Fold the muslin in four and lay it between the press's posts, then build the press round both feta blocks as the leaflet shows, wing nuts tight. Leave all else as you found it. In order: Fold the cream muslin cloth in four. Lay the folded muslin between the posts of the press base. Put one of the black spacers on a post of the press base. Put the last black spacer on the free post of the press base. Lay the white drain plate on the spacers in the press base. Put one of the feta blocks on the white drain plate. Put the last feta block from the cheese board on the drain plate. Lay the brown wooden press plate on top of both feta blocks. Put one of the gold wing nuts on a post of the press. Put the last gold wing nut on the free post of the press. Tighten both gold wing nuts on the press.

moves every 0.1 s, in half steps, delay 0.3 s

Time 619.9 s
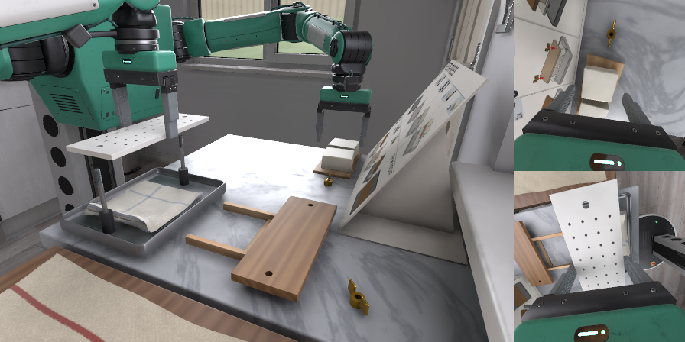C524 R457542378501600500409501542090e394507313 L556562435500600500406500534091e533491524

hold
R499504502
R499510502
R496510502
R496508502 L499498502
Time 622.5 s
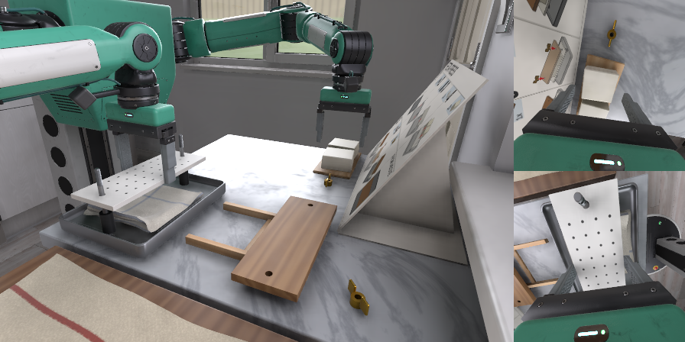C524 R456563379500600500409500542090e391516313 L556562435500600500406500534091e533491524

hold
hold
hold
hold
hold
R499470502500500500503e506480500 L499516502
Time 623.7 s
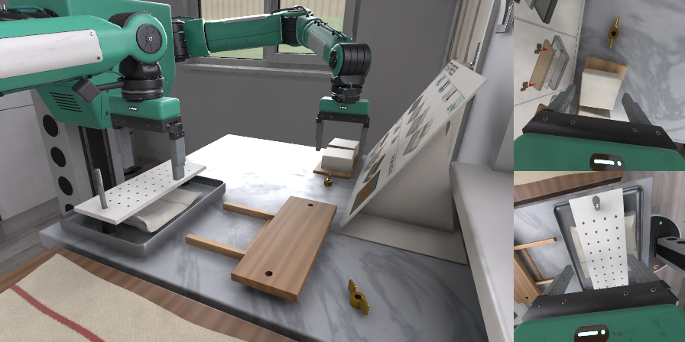C524 R463556373500600500409500542106e394513313 L556570435500600501406500534086e534495523

R596490439498498499500 L500502503500498500495
R598492439e558492512
R600494440 L499498502500500500495
R596490439
R589490441 L499498502498500499495
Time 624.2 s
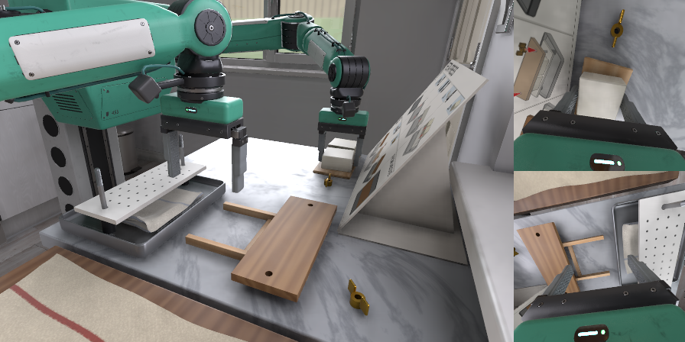C524 R490554356499600501409499541106e408512315 L556574434500600500406500534076e534498522

R574490452
R557492467498498496500
R530496483
R507498495498500499500
hold
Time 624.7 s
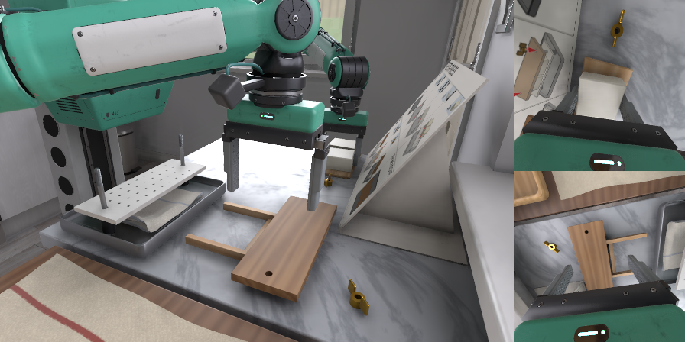C524 R513551342500600501408499540106e423511321 L556574434500600500406500534072e534498523

hold
L497476503
L496454502
L497438500e497472497
L499438502e497472495
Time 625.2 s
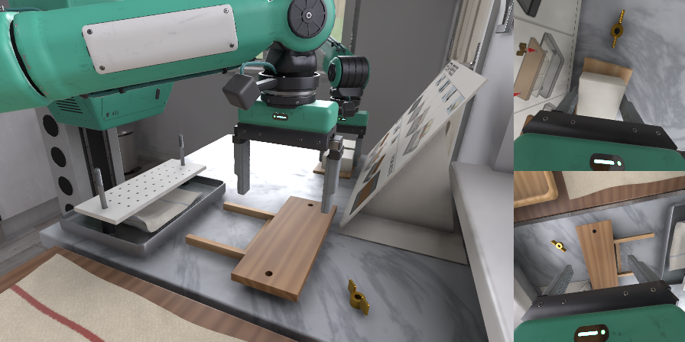C524 R514552341500600500408500540106e424511321 L556573434500600500406500534072e534497523

R499498502 L499458502e498482493
hold
hold
hold
hold
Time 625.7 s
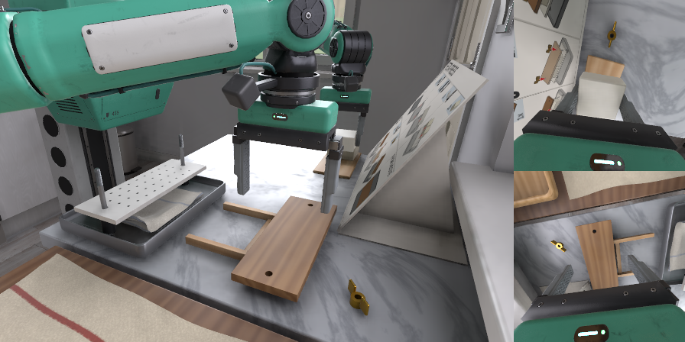C524 R514551341500600500408500540106e424511321 L556561434500600500406500534072e533491524

hold
L469492484
L437488463500502500500
L412486447e495488454
L397488439500502500500e492486441
L394488437499502502500e490490434
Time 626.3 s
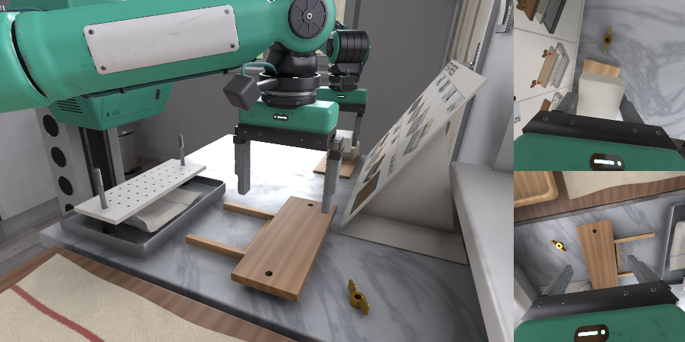C524 R514552341500600500408500540106e424511321 L549561430500600500406500534072e533490521

L395486435499502502500e487490429
L395488435500502500500e484492426
L392488436500504500500e479494422
L392486438e475494421
L393484441499502502500e471492423
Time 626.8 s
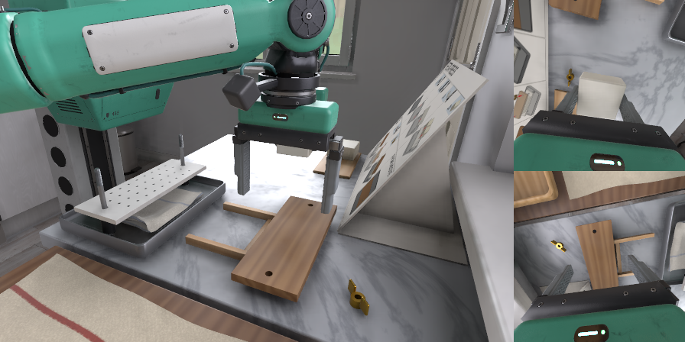C524 R514551341500600500408500540106e424511321 L521558412500600500407500536072e530486503

L391484443e466492422
L391484443500502500500e460494417
L390484439500504500500e451494412
L388484434e444496411
L391484434497502500500e440498416
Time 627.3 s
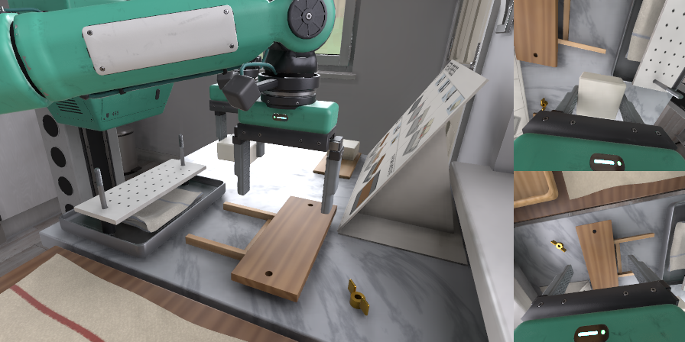C524 R514551341500600500408500540106e424511321 L491555394500600500408500538072e521483481

L397486437e436500420
L398490438500502500500e431508421
L404494443e430510428
L433512462497502500500e452514452
L464528480497502500500
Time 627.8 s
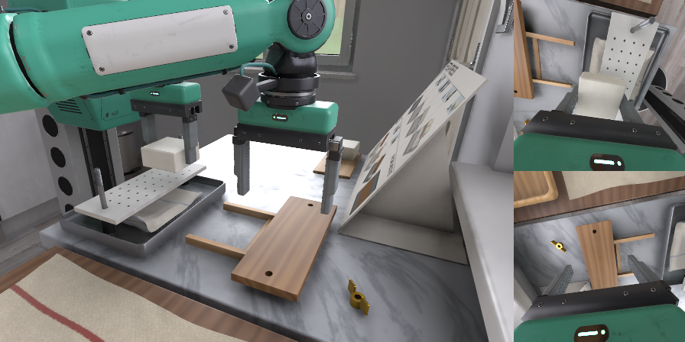C524 R514552341500600500408500540106e424511321 L461552376500600501408500540072e503482457

L488520495
hold
hold
hold
hold
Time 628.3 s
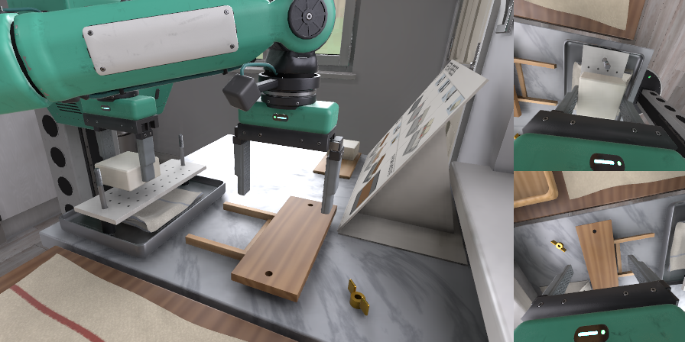C524 R514552341500600500408500540106e424511321 L452556369500600500409500541072e496485450

L499498502
L499506502500500500490
L499518502
L500522503
L500520503498502499500
L499514504498502499516
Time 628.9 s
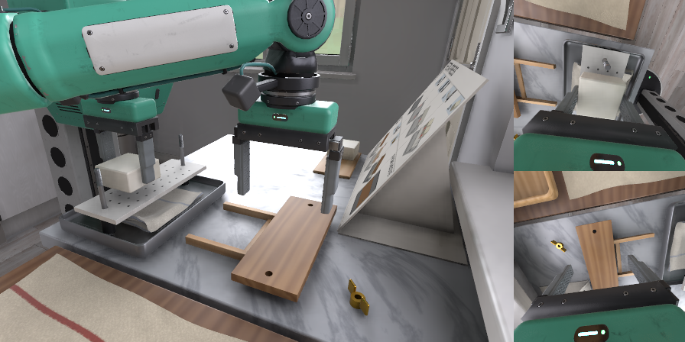C524 R514552341500600500408500540106e424511321 L451558369500600500409500541072e496487449

L499506504500500500500
L500498503500498500500
hold
hold
hold
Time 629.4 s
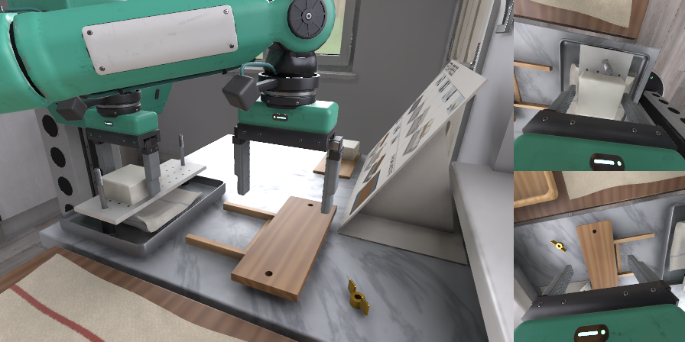C524 R514552341500600500408500540106e424511321 L452562369500600500409500541088e496489449

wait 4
L499498504
hold
hold
hold
L500464503
L506434508e503464513
L532436527
L563452550
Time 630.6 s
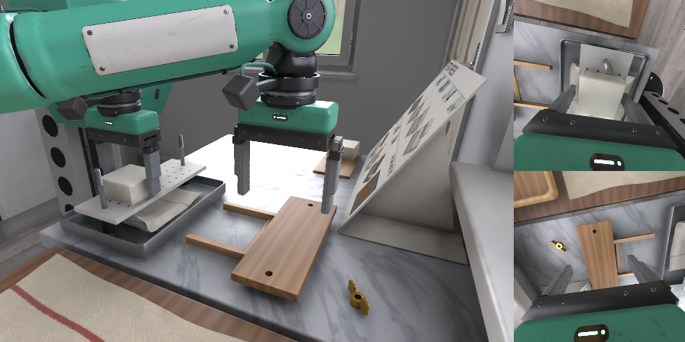C524 R514552341500600500408500540106e424511321 L452561370500600500409500541088e497487450

L585474566
L597490574500502500500e571494580
L600498576e567496588
L599500578502502501500e562500591
L598502580e556506592
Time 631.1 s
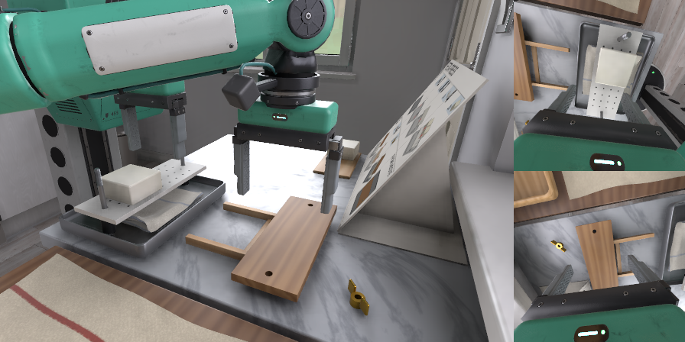C524 R514552341500600500408500540106e424511321 L467548381501600499409501541088e511480466

L598504577500502500503e551510592
L596506578e543512591
L595508580e536512591
L598512577e530514588
L597514574
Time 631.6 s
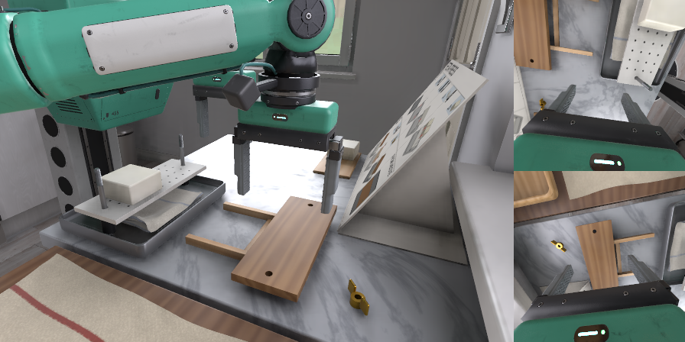C524 R514552341500600500408500540106e424511321 L495549402500600499410500543091e526481493

L599514575501502498500
L599514575e515520578
L597514574e511518574
L597516574500502500500e507520569
L598516577e503516568
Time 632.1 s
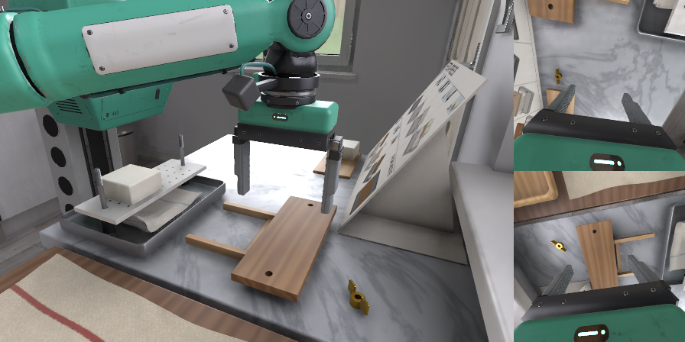C524 R514552341500600500408500540106e424511321 L522553423500600499410500544091e532485518

L600512576
L599512575
L594516574
L573520559501502498500e498514530
L547522540
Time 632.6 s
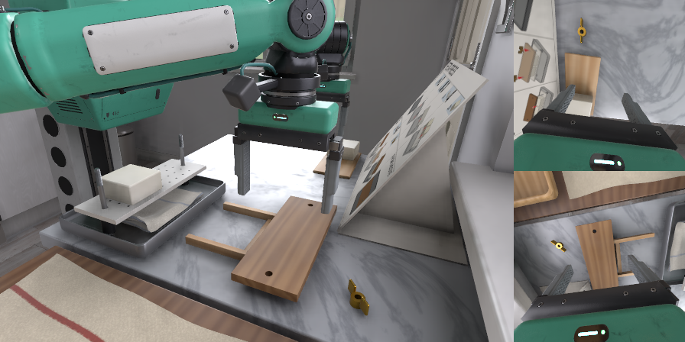C524 R514552341500600500408500540106e424511321 L550558444499600499411500545091e533491537

L521514518
hold
hold
hold
hold
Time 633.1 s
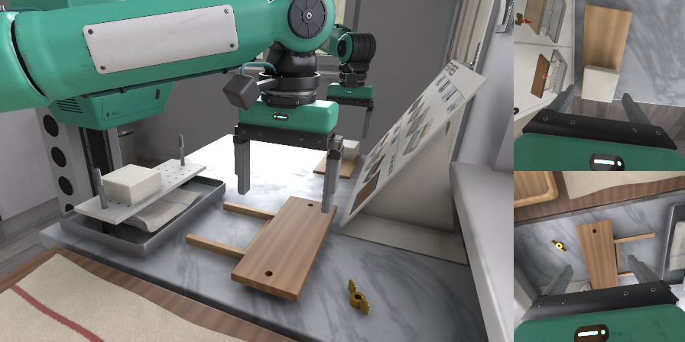C524 R514552341500600500408500540106e424511321 L564563456500600500411500546091e532493542

hold
L498498499
hold
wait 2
L497514500
L497532500
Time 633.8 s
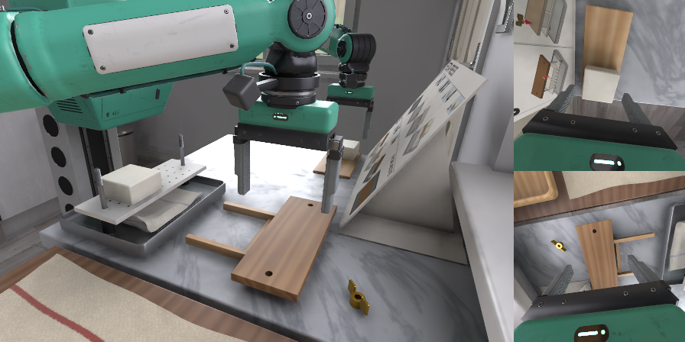C524 R514552341500600500408500540106e424511321 L564563455500600500411500546091e532493542

L499540502
L497538503500500500495
L497532503
L499526502500502500495
L497514500500500500500
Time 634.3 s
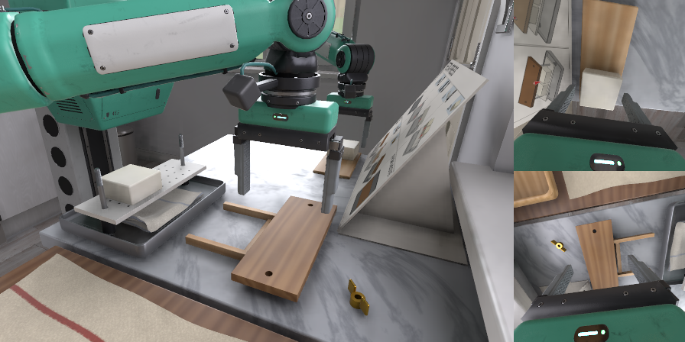C524 R514552341500600500408500540106e424511321 L564571455500600500411500546086e533497541

L497504500500498500495
hold
L499498502500500500495
hold
L497498500500500500495
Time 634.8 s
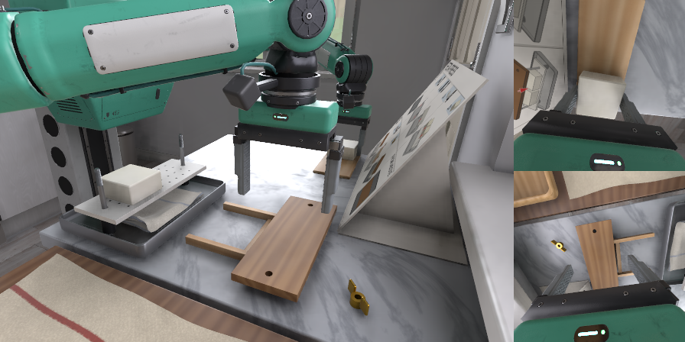C524 R514552341500600500408500540106e424511321 L564575455500600500411500545076e533499541

L497494500
L497476500e500486494
L500454500
L498438499
L497436500
L497458500
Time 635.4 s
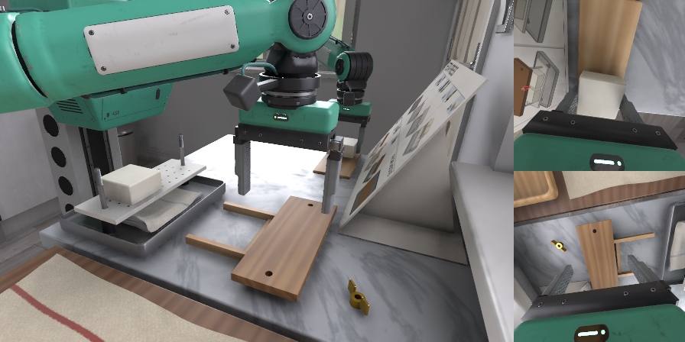C524 R514552341500600500408500540106e424511321 L564570455500600500411500546072e533497541

hold
L499496502
hold
hold
hold
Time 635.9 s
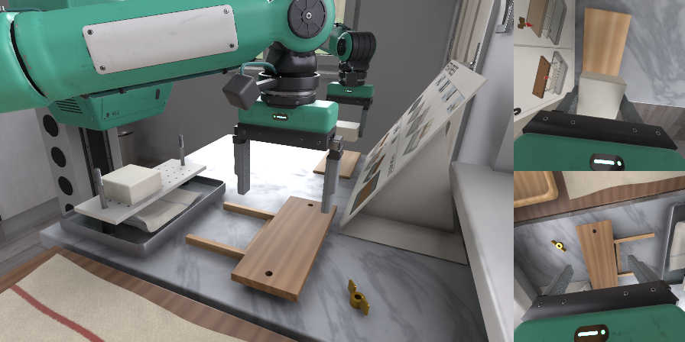C524 R514552341500600500408500540106e424511321 L564562455500600500411499546072e532493542

L473486485
L443474468e501482477
L421464452e501476464
L409458444500498500500e501476459
L407456443e499472455
L407456446e497472451
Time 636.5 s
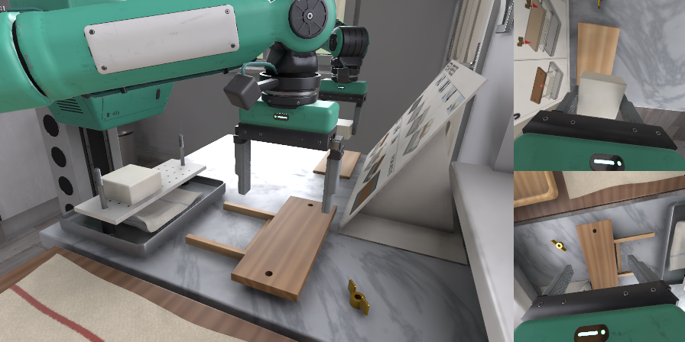C524 R514551341500600500408500540106e424511321 L553557448500600500411500545072e532490538

L406454444e495472446
L406456444499498502500e494472442
L404456443e492472435
L404458443e488472430
L404460440500500500500e484472426
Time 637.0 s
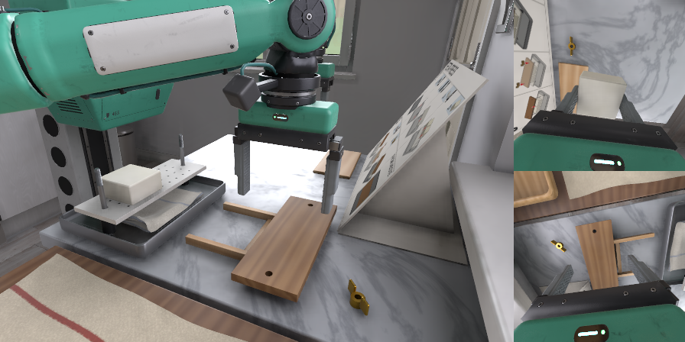C524 R514552341500600500408500540106e424511321 L528545432500600500410500544072e531481525

L404464440500498500500e481476424
L402472439e477482418
L399478436e471482413
L399486436e467484412
L398490438e461486413
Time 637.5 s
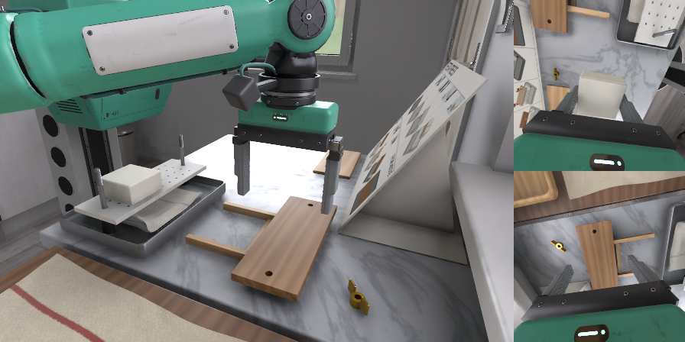C524 R514552341500600500408500540106e424511321 L501536415500600500410500543072e526473504

L397494439497498500500
L398500441
L403514445
L413532451500498500500e455514423
L445564469e473526446
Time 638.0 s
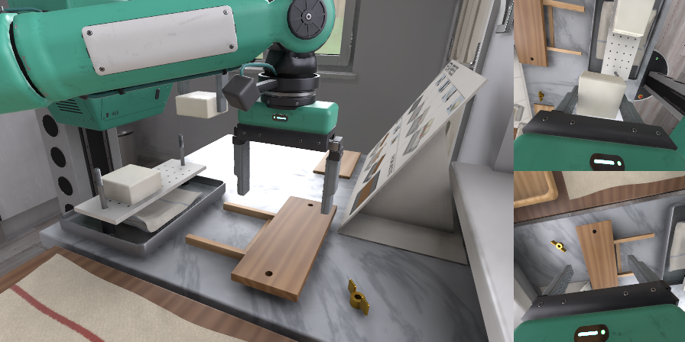C524 R514552341500600500408500540106e424511321 L473534396500600500409500542072e515469479

L475590489e494546466
L493584502e504544483
L499562504499500502500e505532491
L499530504
L499508504
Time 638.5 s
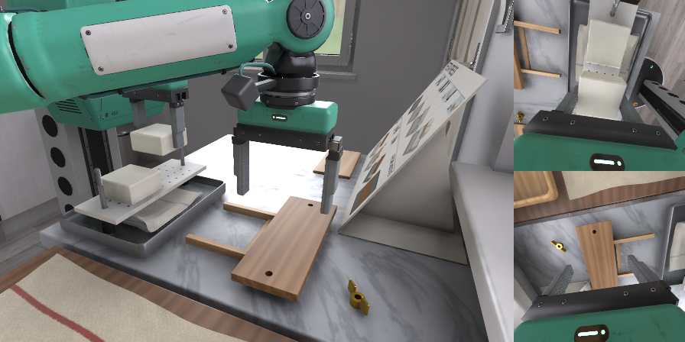C524 R514552341500600500408500540106e424511321 L460553389500600500409500541072e509477465

hold
hold
hold
hold
hold
L500496503
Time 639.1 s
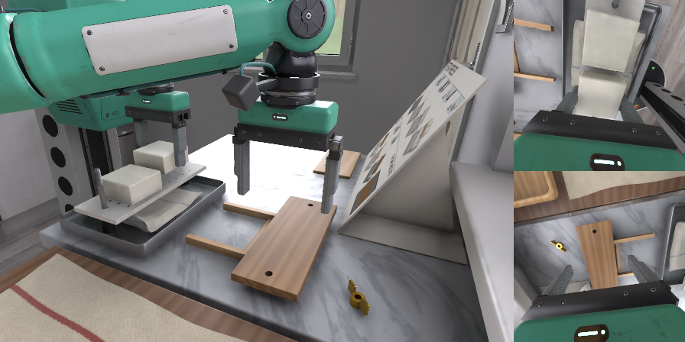C524 R514552341500600500408500540106e424511321 L460557389500600500409500541072e509479465

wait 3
L500510503501500498490
L500522503
L499524502
L499518502500502500516
L499508502
L497500503500498500500
